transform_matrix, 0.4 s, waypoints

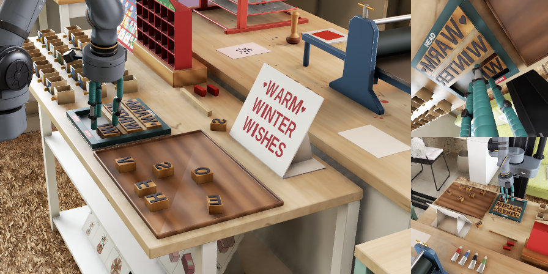R 367 61 40, 0 21 -98, 1 -98 -21, 47. Base. Camera -115 -1456 766, 41 80 -44, 89 -45 1
matrix: 1.000 0.009 -0.003 0.367 0.009 -0.978 0.207 0.061 -0.001 -0.207 -0.978 0.040; gripper: 0.047
base: 0.000 0.000 0.000

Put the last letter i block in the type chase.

matrix: 1.000 0.009 -0.003 0.367 0.009 -0.978 0.206 0.061 -0.001 -0.206 -0.979 0.039; gripper: 0.062
